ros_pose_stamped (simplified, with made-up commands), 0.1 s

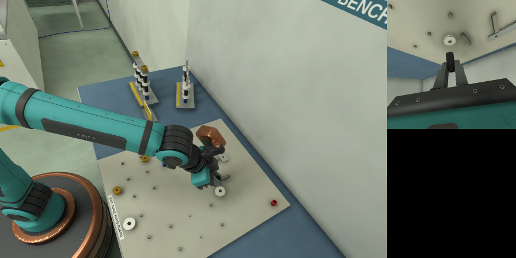R 605 -508 112, 49 -39 -78, 62 78 0, 16. Base. Camera 304 -654 701, 48 45 -75, 76 -64 10
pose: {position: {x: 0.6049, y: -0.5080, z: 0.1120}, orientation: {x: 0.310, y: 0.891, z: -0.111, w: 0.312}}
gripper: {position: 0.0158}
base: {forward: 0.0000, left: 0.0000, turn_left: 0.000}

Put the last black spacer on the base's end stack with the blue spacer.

pose: {position: {x: 0.6371, y: -0.4433, z: 0.1355}, orientation: {x: 0.315, y: 0.889, z: -0.108, w: 0.313}}
gripper: {position: 0.0000}
base: {forward: -0.0002, left: -0.0002, turn_left: 0.000}
